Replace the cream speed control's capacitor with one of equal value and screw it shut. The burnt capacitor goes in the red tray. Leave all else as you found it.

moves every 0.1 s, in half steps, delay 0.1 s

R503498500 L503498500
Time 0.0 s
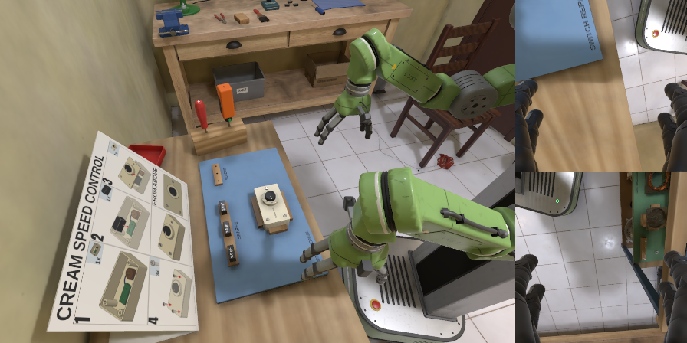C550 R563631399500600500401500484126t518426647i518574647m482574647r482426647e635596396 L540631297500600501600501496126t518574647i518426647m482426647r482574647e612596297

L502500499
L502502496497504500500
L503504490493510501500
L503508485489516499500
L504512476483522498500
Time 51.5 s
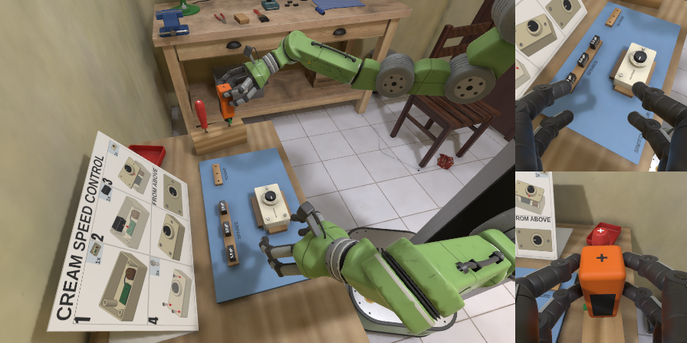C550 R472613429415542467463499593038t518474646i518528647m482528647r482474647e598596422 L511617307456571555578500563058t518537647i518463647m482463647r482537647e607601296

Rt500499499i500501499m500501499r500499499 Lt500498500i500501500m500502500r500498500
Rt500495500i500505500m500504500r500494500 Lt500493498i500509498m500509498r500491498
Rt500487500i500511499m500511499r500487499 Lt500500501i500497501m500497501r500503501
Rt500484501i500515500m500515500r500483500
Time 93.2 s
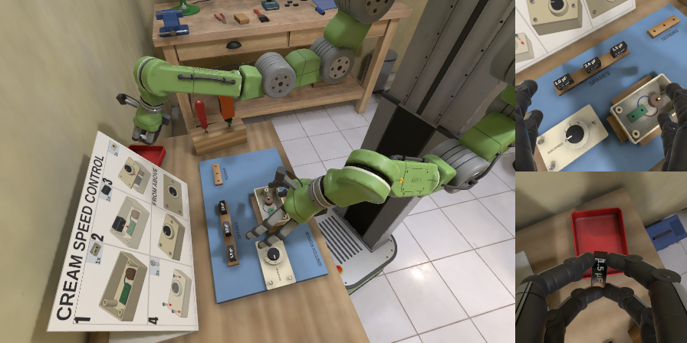C550 R409632400456589515521494598009t519487646i518512645m482507644r482496643e510590415 L503628327439577520537505593126t519574646i518426646m482426646r482574647e608609346

R465500517496524508500i501462474m502474484r502520488 L501492466497518480500
R477502513497520505500i501462474m502474484r502520489 L505494473498514484500
R481500512497518505500i502462474m502474484r502520489 L504492476497512487500
R481512512497514505500i502462474m502474484r502520489 L504494482497510490500
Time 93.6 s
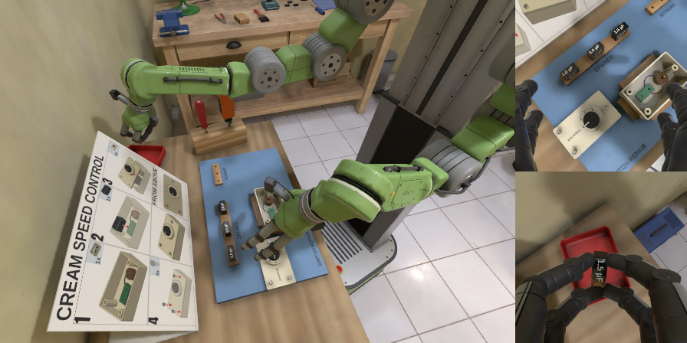C550 R401633404456587520539498592009t519487646i518512645m482507644r482496643e503586414 L504627320454585525549501587126t519574646i518426646m482426646r482574647e597603340

R481536512498510504500t498528483i502462474m502474484r502519489 L503496490
R486544508i502462474m502474484r502519489
R495526504i502462474m502474485r502519490
Ri502462474m502474485r502519490
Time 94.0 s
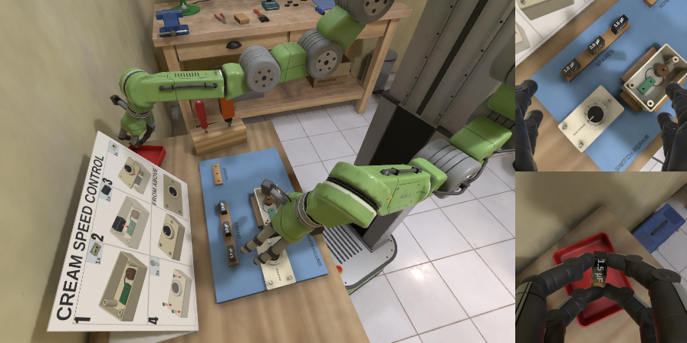C550 R397640406456587522544500590009t519487646i518512645m482507644r482496643e499585415 L504627318458587526552500585126t519574646i518426646m482426646r482574647e593600337

Ri502462474m502474485r502519490
Ri502462473m502474484r502519489
Ri502462473m502474484r502519489
Ri502462474m502474485r502519490
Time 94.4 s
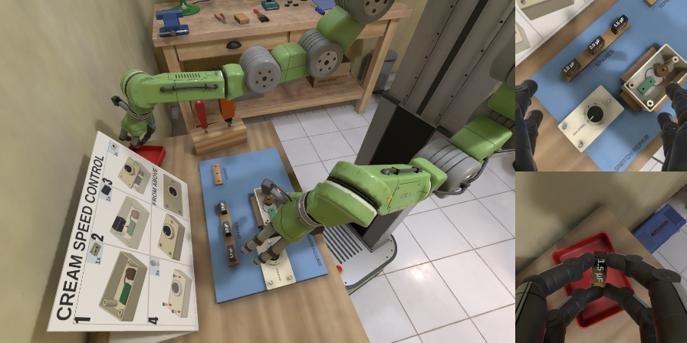C550 R397640406455587522544500590009t519487646i518512645m482507644r482496643e500586415 L504626318457587526552500585126t519574646i518426646m482426646r482574647e594600337

Ri502462474m502474485r502518490
Ri502462474m502474485r502518490
R504496499i502462474m502474485r502518490
Rt498529483i502462474m502474485r502518490
Ri502462474m502474485r502518490
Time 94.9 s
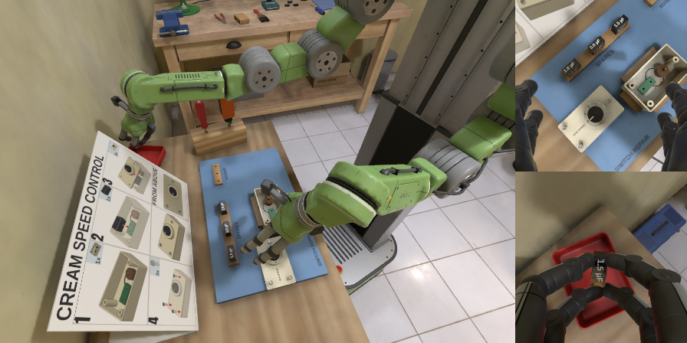C550 R397640406455587522544500590009t519487646i518512645m482507644r482496643e500586415 L504627318458587526552500585126t519574646i518426646m482426646r482574647e593600337

R502500499i502462474m502474485r502518490
R499522496i502462474m502474485r502518491
R498546491i502462474m502474485r502518491
R502556493i502462474m502474485r502518491
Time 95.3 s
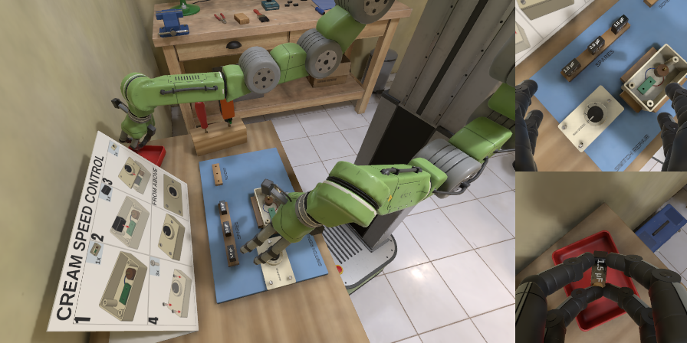C550 R397643405456587522544500590009t519487646i518512645m482507644r482496644e499586414 L504627318457587526552500585126t519574646i518426646m482426646r482574647e593600337

R502550496t498529482i502462473m502474485r503518490
R503540500i502462473m502474485r503518490
R503528500i502462473m502475484r503518490
R503514500i502462474m502475485r503518490
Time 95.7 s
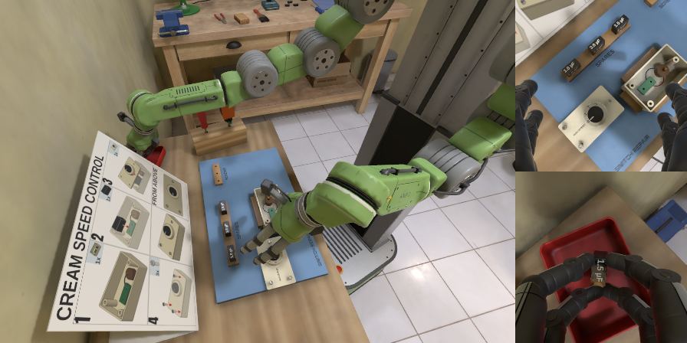C550 R397654404456587522544500590009t519487646i518512645m482507645r482496644e498588413 L504627318458587526552500585126t519574646i518426646m482426646r482574647e594600337

Ri502462474m503475485r503518490
Ri502463474m503475485r503518490
Ri502463474m503475485r503518491
Rt498524487i502468481m502479489r502514493 Lt500497500i500503500m500503500r500498499
Rt499510496i501487495m501492497r501506498 Lt500491500i500509500m500509500r500492499
Rt500499500i500500501m500501500r500499500 Lt500487500i500513500m500513500r500489499
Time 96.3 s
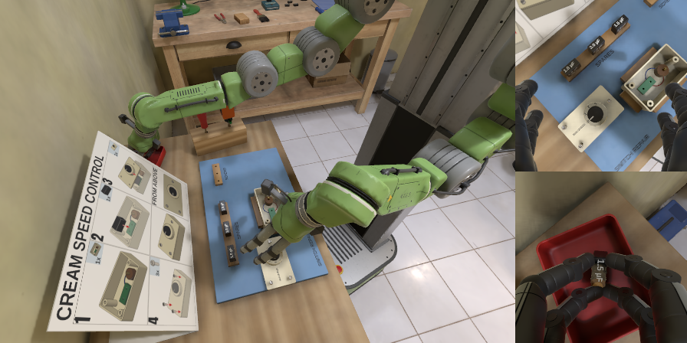C550 R397655404455587522544500590009t519487646i518512645m482507645r482496644e498588413 L504627318458587526552500585126t519574646i518427646m482427646r482573647e593600337

Rt500499500i500501500 Lt500489500i500512500m500512500r500488500
R503500500t500499500i500501500m500501500r500498500 Lt500492500i500512500m500512500r500487500
Rt500499500i500502499m500502500r500498500 Lt500494500i500512500m500512500r500487500
Rt500496500i500504500m500506500r500493501 Lt500495500i500512500m500512500r500487500
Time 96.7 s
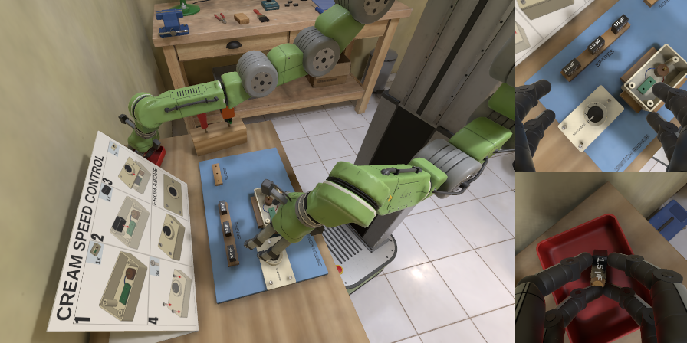C550 R397655404455587522544500590014t519484646i518514646m482509645r482494644e498588413 L504627318458587526552500585105t519561646i518440647m482440647r482561646e593600337

Rt499494499i500506500m500509500r500489501 Lt500495500i500512500m500512500r500487500
Rt499496500i500505501m500509501r500489502 Lt500493500i500512500m500512500r500487500
Rt499499500i500502500 Lt500492500i500512500m500512500r500488500
Ri500501501r500496501 Lt500491500i500512500m500512500r500488500
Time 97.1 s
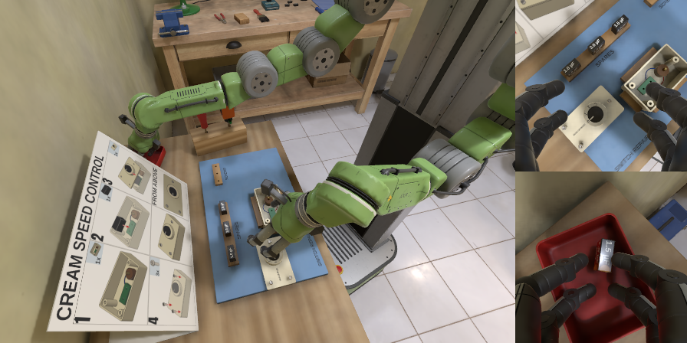C550 R397655404455587522544500590024t519479646i518519646m482516645r482485645e498588413 L504627318458587526552500585081t519553647i518456647m482456647r482543646e593600337

Rm500502501r500498501 Lt500490500i500512500m500512500r500488500
Lt500490500i500512500m500512500r500488500
Rr500499500 Lt500489500i500512500m500512500r500488500
Lt500488500i500505500m500505500r500495500
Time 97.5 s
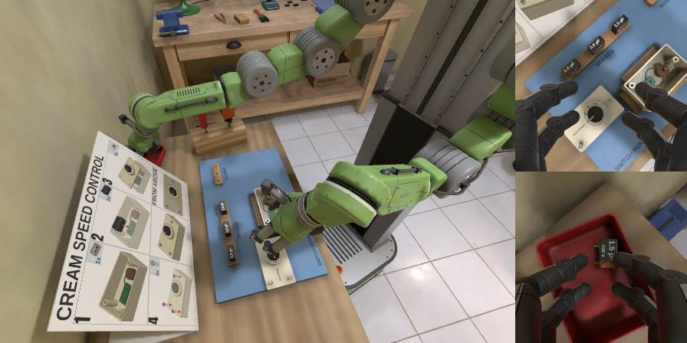C550 R397655404455587522544500590024t518480646i518520647m482519646r482481646e498588413 L504627318458587526552500585058t519542647i518468647m482468647r482531646e593600337

Lt500488500i500505500m500505500r500495500
Lt500488500i500503500m500503500
Lt500497499i500507498m500507498r500493498
Lt500487495i500523491m500523491r500477491
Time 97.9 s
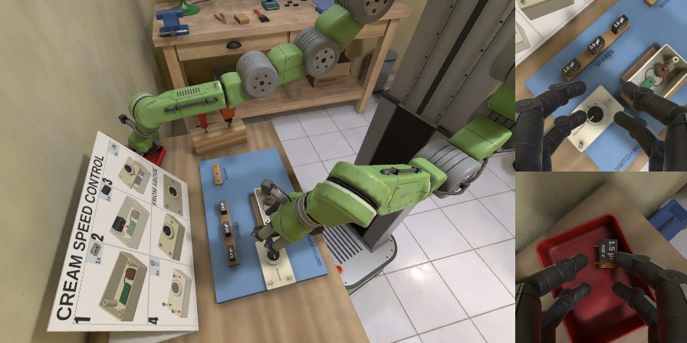C550 R397655404455587522544500590024t518480646i518520647m482520647r482480646e498588413 L504627318458587526552500585033t519526647i518477647m482477647r482522646e593600337

Lt500497500i500501500m500500501r500500501
Lt500489497i500511496m500511496r500489496
Lt500503502i500488504m500488504r500512504
Lt500503502m500492502
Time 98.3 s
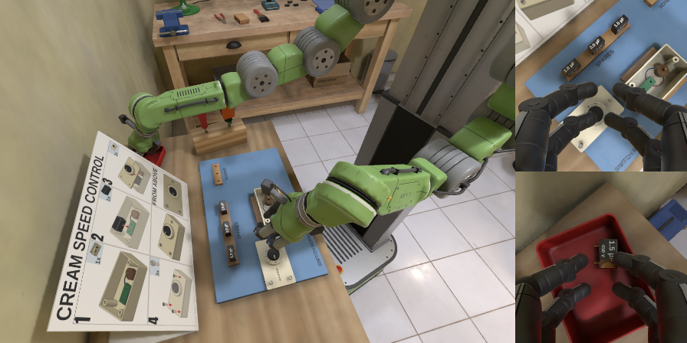C550 R397655404455587522544500590024t518480646i518520647m482520647r482480646e498588413 L504627318458587526552500585015t519518645i518487644m482487644r482512644e593600337

hold
R504496502
R507480499 Lr500502501
R509464498 L501500502
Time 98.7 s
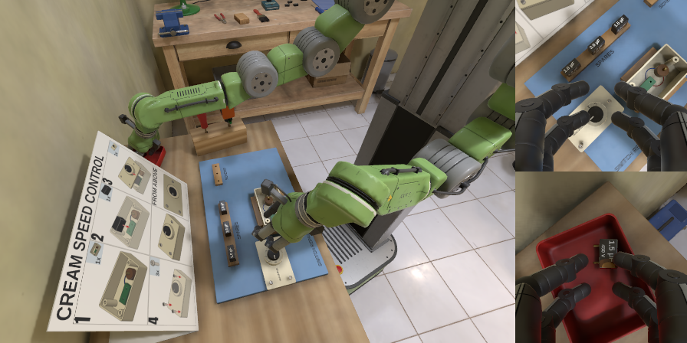C550 R397655404455587522544500590024t518480646i518520647m482520647r482480646e498588413 L504627318458587526552500585026t519521647i518479646m482480646r482520646e593600337

R510450497 L487504516495510497500
R512442496 L471510531488522491500
R512430493 L460512539484528490500
R515424490 L457514539483528488500
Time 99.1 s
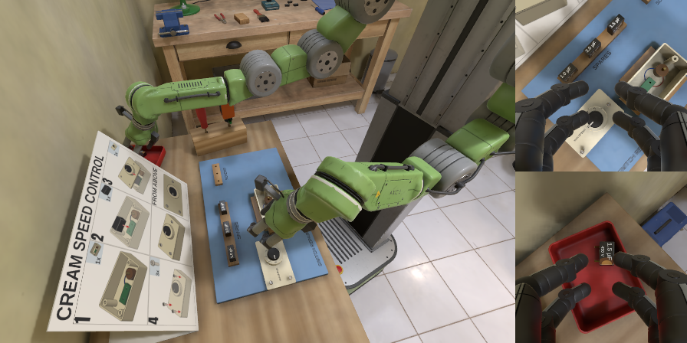C550 R398645404455587522544500590024t518480646i518520647m482520647r482480646e500588414 L501628322462589525559502581026t519521647i518479646m482479646r482521647e590599337

R519430485498488501500 L458514541483528488500
R525446477497474502500 L461512541484528490500
R537456473498466504500e539528510 L461512541484528490500
R549456472498464504500e544532511 L461512541484528490500e464492506
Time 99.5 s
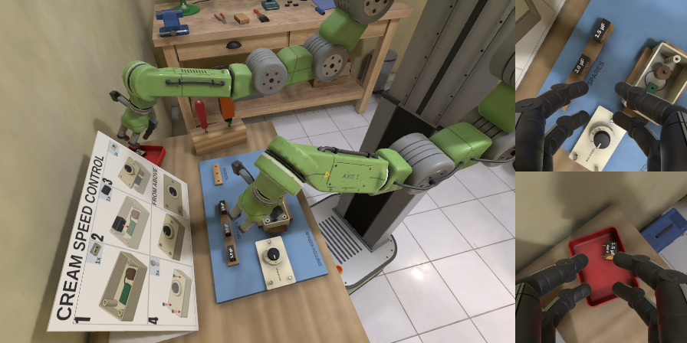C550 R402632400452586517535502593024t518480646i518520647m482520647r482480646e505587414 L491632330476595521575504567026t519521647i518479646m482479646r482521647e578596338

R562460472498462504500e525516506 L461514541484528490500e438486515
R570462476497462505500 L458512541484528490500
R562474485497464505500 L458512541484528490500
R548482493497464505500 L461514541484528490500
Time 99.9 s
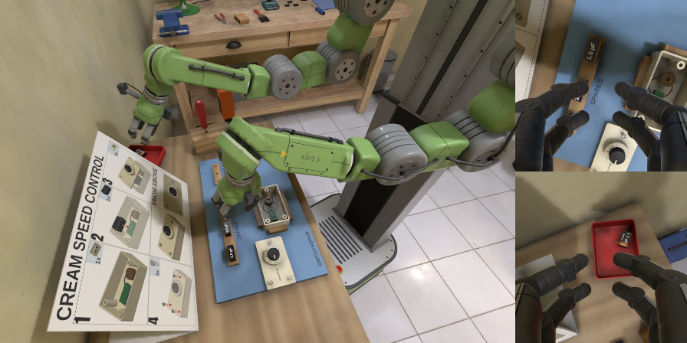C550 R414623394446584501509504600024t518480646i518520647m482520647r482480646e517594417 L483635338488598513587504549026t519521647i518479646m482479646r482521647e564592341

R539484495498462504500 L462516540484528490500
R539486495497462502500 L463518537485528491500
R541484493497464502500 L471528528488520494500
R543482494497464505500 L484538518493512498500
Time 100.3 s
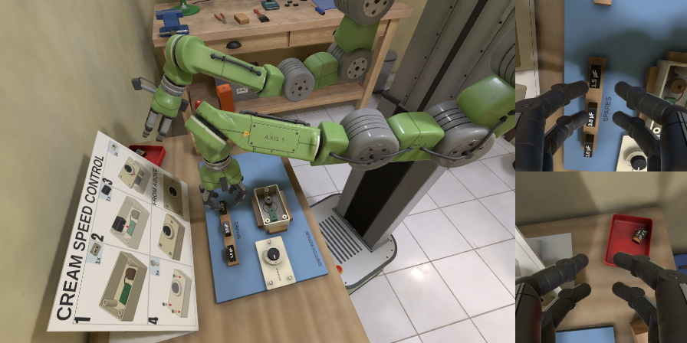C550 R422620392444582487485506599024t518480646i518520647m482520647r482480646e525598422 L475638346498600505595500532026t519521647i518479646m482479646r482521647e552587347

R546482494497462505500 L496528508
R548482493497462505500 L503510500
R551482493498464504500 L503500498500500503500
R551482493498462504500
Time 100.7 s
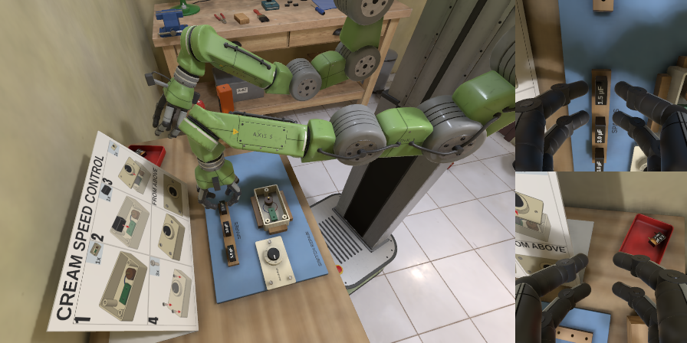C550 R432616390448579469456507590024t518480646i518520647m482520647r482480646e532600426 L472644349501600500597499524026t519521647i518479646m482479646r482521647e549587349

R552482495495462504500
R552480495495462504500
R553480494498462504500 L503498500
R555482492498464504500
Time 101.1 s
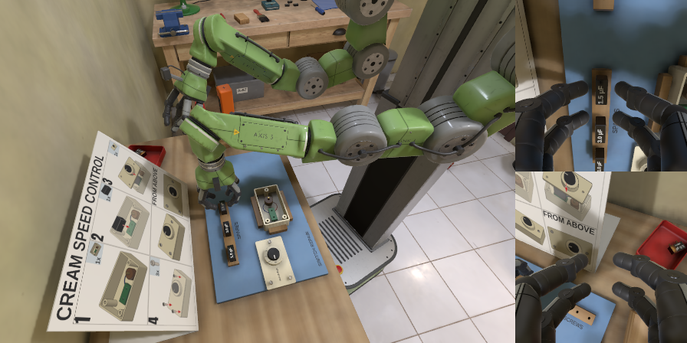C550 R443612389455576454434506575024t518480646i518520647m482520647r482480646e538601429 L472644349500600500597500524026t519521647i518479646m482479646r482521647e549587349

R555482492497464505500
R555480492495462504500
R553480494497462502500
R553482494498462504500
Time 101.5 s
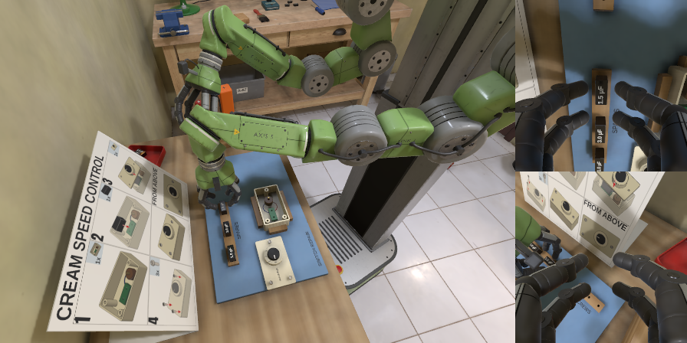C550 R454608387466574442416504555024t518480646i518520647m482520647r482480646e542600431 L472644349500600500597500524026t519521647i518479646m482479646r482521647e549587349

R555482492497462505500
R553480494495462504500
R555480492497462502500
R552482492498464504500
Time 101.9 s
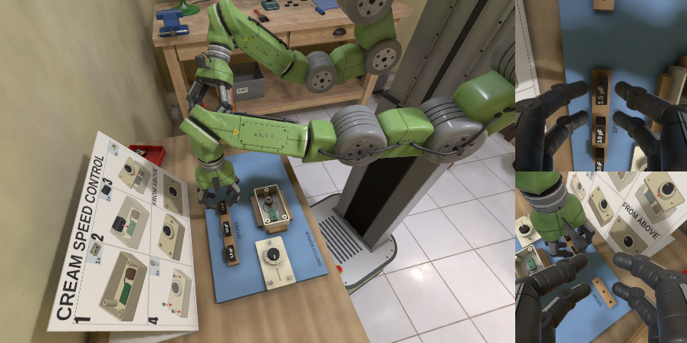C550 R465604385480571433405502530024t518480646i518520647m482520647r482480646e545598432 L472644349500600500597500524026t519521647i518479646m482479646r482521647e549587349

R533488494500476503500
R513496497
hold
R503500500499498498500
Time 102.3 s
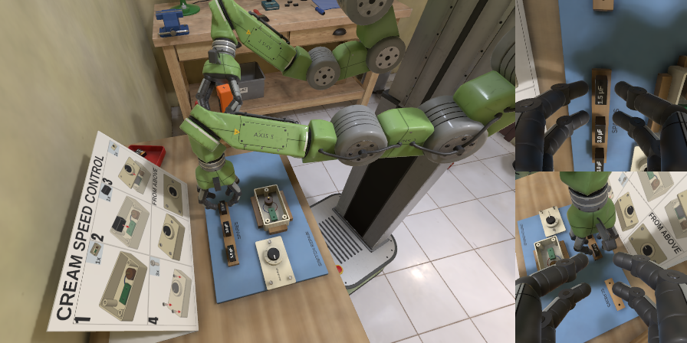C550 R472601384490571430401499514024t518480646i518520647m482520647r482480646e545595433 L472644349500600500597500524026t519521647i518479646m482479646r482521647e549587349

hold
hold
hold
hold
R504500499 L503498498
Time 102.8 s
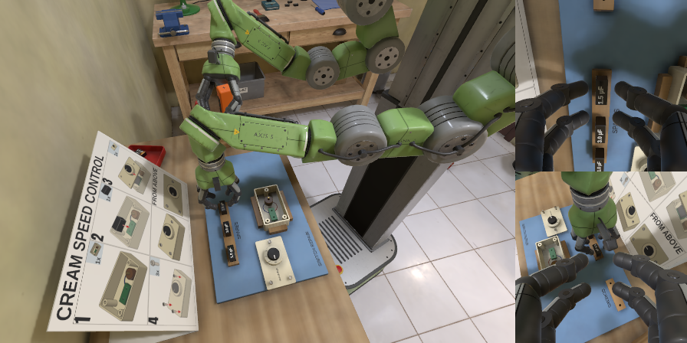C550 R472601384491570430401500513024t518480646i518520647m482520647r482480646e545595433 L472644349500600500597500524026t519521647i518479646m482479646r482521647e549587349

R506500498
hold
hold
hold
L504514499
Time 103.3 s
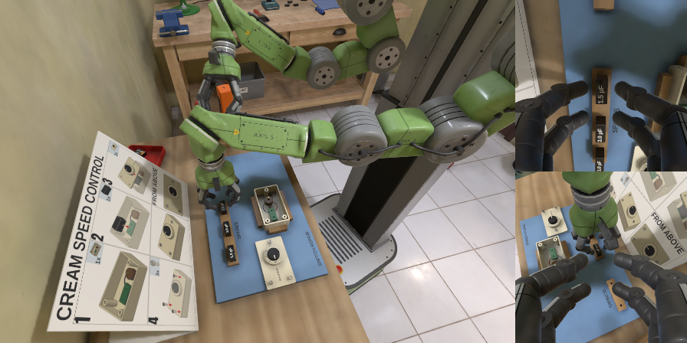C550 R473601384491570430401500513024t518480646i518520647m482520647r482480646e546595433 L472644349500600500597500524026t519521647i518479646m482479646r482521647e549587349

L504530499500498500500
L504536499
L503528500
L503516500
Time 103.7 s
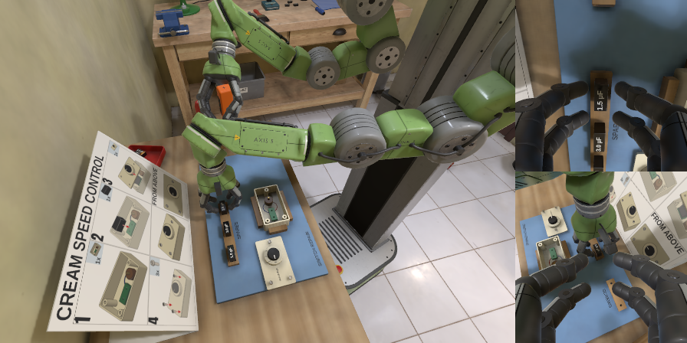C550 R473601384491570430401500513024t518480646i518520647m482520647r482480646e546595433 L472649349501600500597499525026t519521647i518479646m482479646r482521647e549589349

hold
hold
hold
Lt500494500i500504501m500504501r500495500
hold
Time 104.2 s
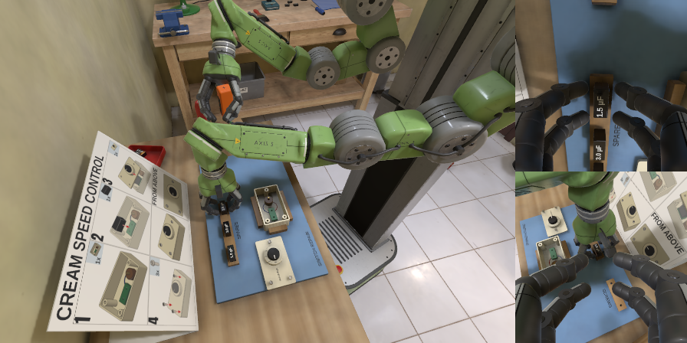C550 R473601384491570430401500513024t518480646i518520647m482520647r482480646e546595433 L472652349500600500597500525026t519521647i518479646m482479646r482521647e549590349

Lt500494500i500504500m500505500r500495500
Lt500494500i500506500m500506500r500494500
Lt500494500i500506500m500506500r500495500
Lt500497500m500506500r500494500
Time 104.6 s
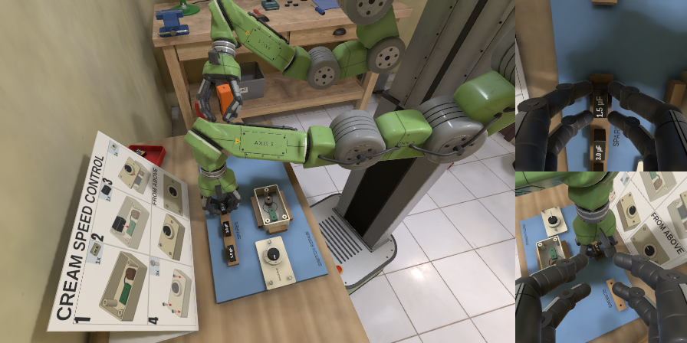C550 R473601384491570430401500513024t518480646i518520647m482520647r482480646e546595433 L472652349500600500597500525014t519514647i518484647m482485647r482515647e549590349

L503494500t500495498i500507497m500507497r500493497
L502484499t500488494i500517492m500517492r500483492
L502466499t500481490i500526486m500526486r500474486
L504448499t500480490i500528485m500528485r500472485
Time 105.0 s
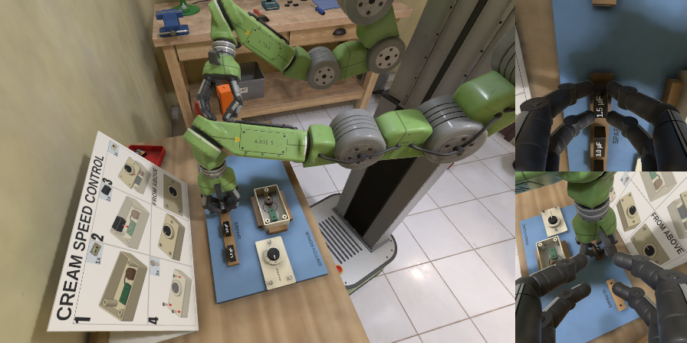C550 R473601384491570430401500513024t518480646i518520647m482520647r482480646e546595433 L472649349500600500597500524011t519512647i518485647m482487647r482513647e549590349

L519446498t500481490
L542458495m500527486r500473486
L565476492
L584492490t500482491
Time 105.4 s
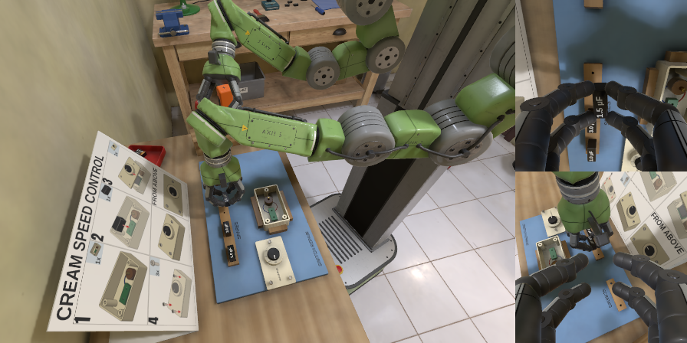C550 R473601384491570429401500513024t518480646i518520647m482520647r482480646e546595433 L477640348500600500597500524010t519511646i518485646m482487646r482513646e553588349

L594500487
L597502487500502500500
L595504489e580528495
L588510489500500497500e574526498
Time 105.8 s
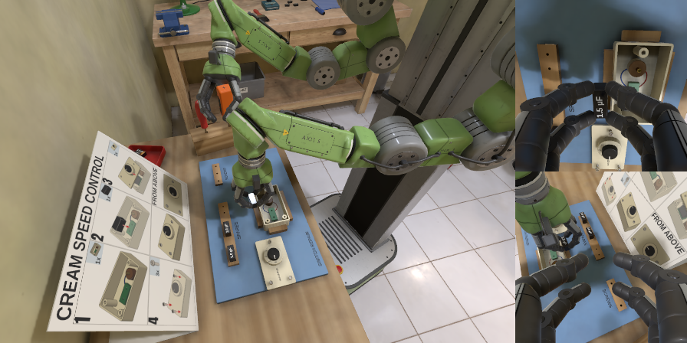C550 R473601384491570429401500513024t518480646i518520647m482520647r482480646e545595433 L496639346498600500597502524010t519511646i518485646m482487646r482513646e570594348

L567520491e554522498
R502500499 L538536496
L514536499
L504518499
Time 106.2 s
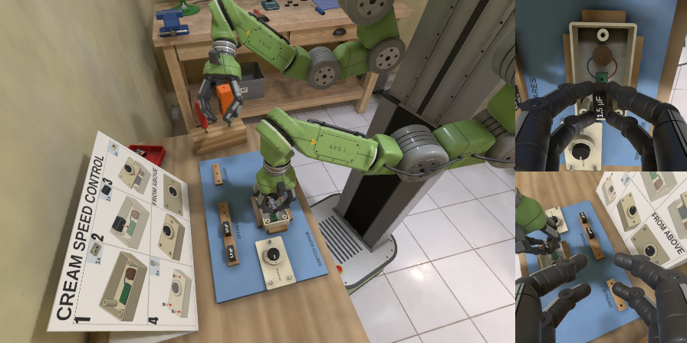C550 R473601384491570430401500513024t518480646i518520647m482520647r482480646e545595433 L508645345499600500597501524010t519511646i518485646m482487646r482513646e583600347

hold
hold
hold
L503504500500508500500
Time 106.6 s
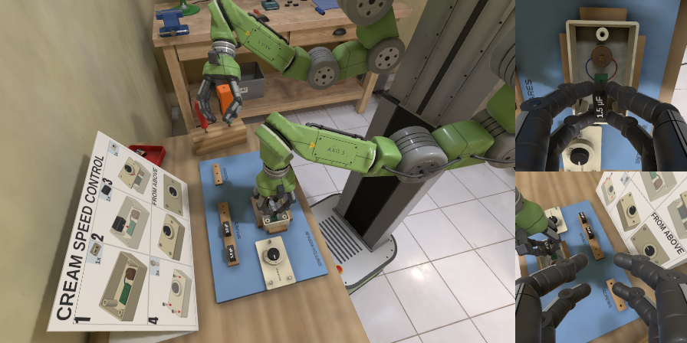C550 R473601384491570430401500513024t518480646i518520647m482520647r482480646e545595433 L508646345500600500597500524010t519511646i518485646m482487646r482513646e583601347

L503510500499514498500
L502512499
L500510500
L503510500
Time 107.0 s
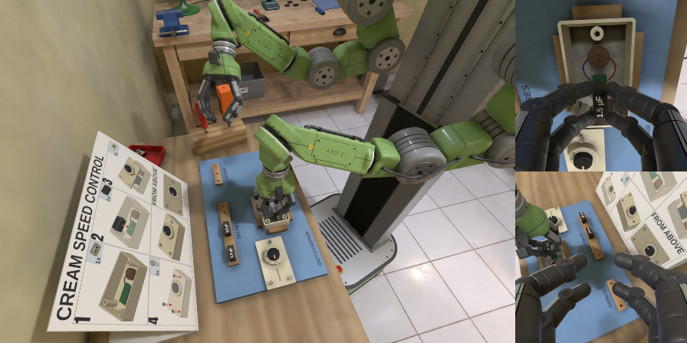C550 R473601384491570430401500513024t518480646i518520647m482520647r482480646e545595433 L508648345500600499598500518010t519511646i518485646m482487646r482513646e583601348

L503508500
L503506500
L503504500
L503506500
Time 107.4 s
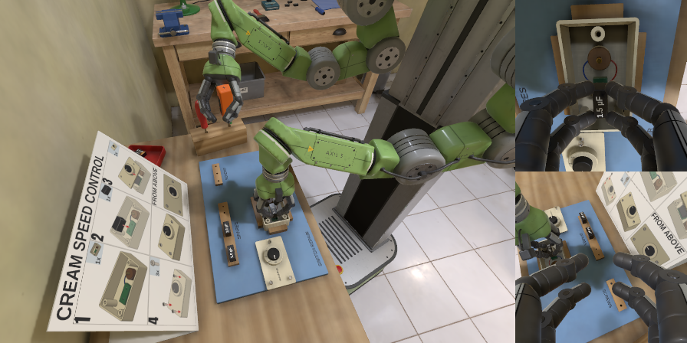C550 R473601384491570430401500513024t518480646i518520647m482520647r482480646e545595433 L508650345500600500598500518010t519511646i518485646m482487646r482513646e583602348

hold
L503506500
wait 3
L503508500
L503512500
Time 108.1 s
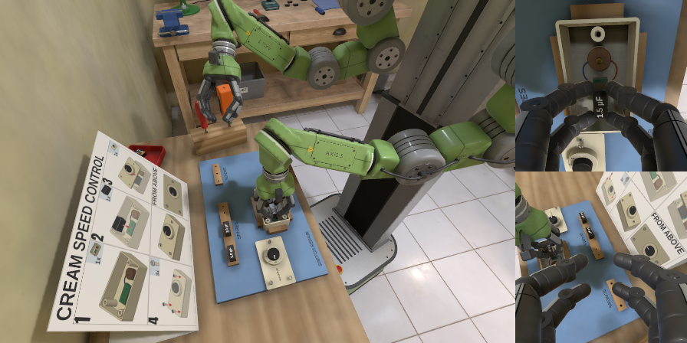C550 R473601384491570430401500513024t518480646i518520647m482520647r482480646e545595433 L508650345500600499598500518010t519511646i518485646m482487646r482513646e583603348

L503514500
L503516500
L503516498
L503516498
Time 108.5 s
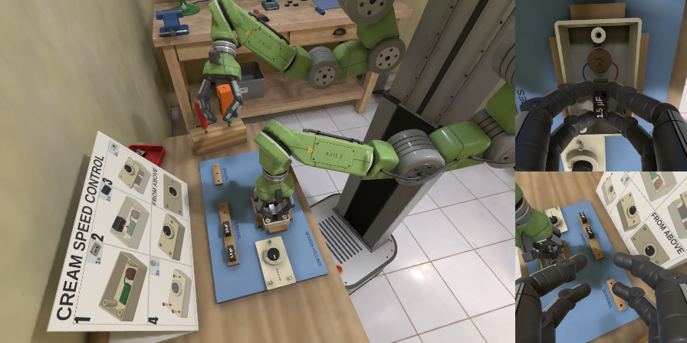C550 R473601384491570430401500513024t518480646i518520647m482520647r482480646e545595433 L508651345500600499598500518010t519511646i518485646m482487646r482513646e583603348

hold
hold
L504510499
L504506499
L503500498
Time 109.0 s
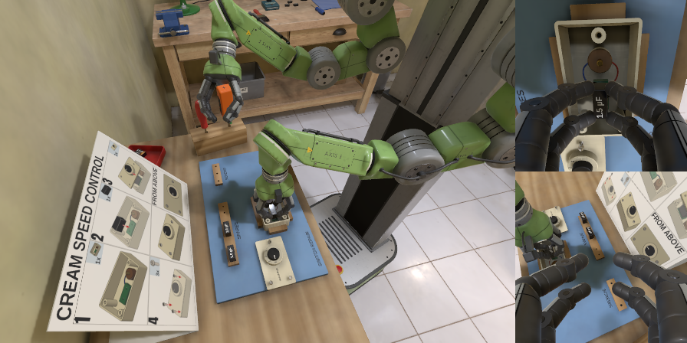C550 R473601384491570430401500513024t518480646i518520647m482520647r482480646e545595433 L508651345500600499598500518010t519511646i518485646m482487646r482513646e583603348

L504496499
L504496499
hold
L503500498
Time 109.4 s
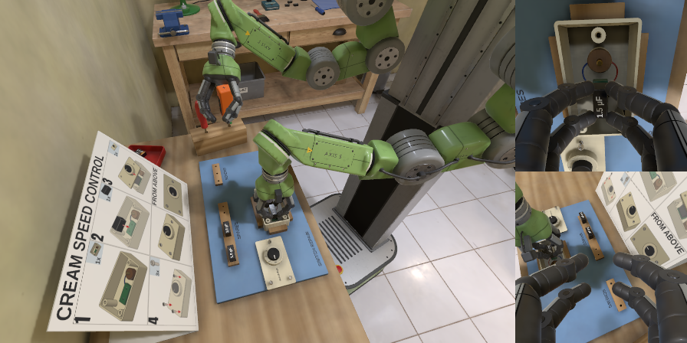C550 R473601384491570430401500513024t518480646i518520647m482520647r482480646e545595433 L508651345501600499598499518010t519511646i518485646m482487646r482513646e583603348

L503504498
hold
L504504499
hold
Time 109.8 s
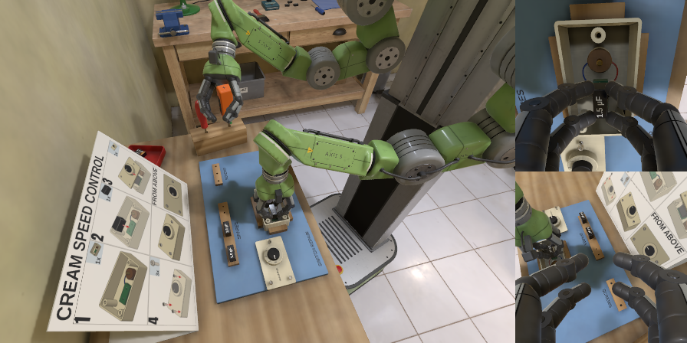C550 R473601384491570430401500513024t518480646i518520647m482520647r482480646e545595433 L508651345500600499598500518010t519511646i518485646m482487646r482513646e583603348

hold
Lt499487494i500522490m500520491r500480491
L503500498t500495498i500508497m500507497r500493497
L503494498t500501500i500499500m500499500r500501500
L503486498t500501500i500499500m500499500r500501500
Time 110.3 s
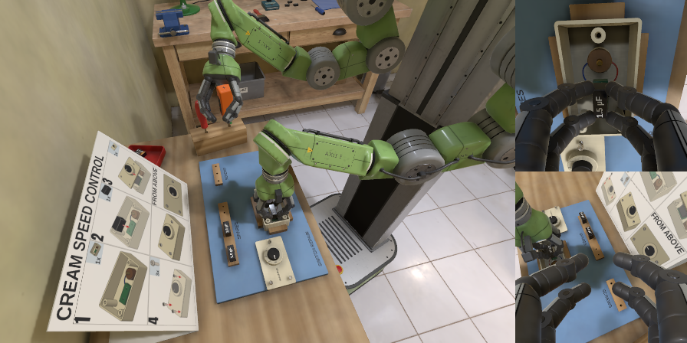C550 R473601384491570430401500513024t518480646i518520647m482520647r482480646e545595433 L508651345501600499598500518011t519511646i518485647m482487647r482513646e583603348

L504476499t500502500i500499500m500499500r500502500
L503472500t500502500i500499500m500498500r500502500
L503480500t500503500i500497500m500497500r500503500
Lt500504500i500498500
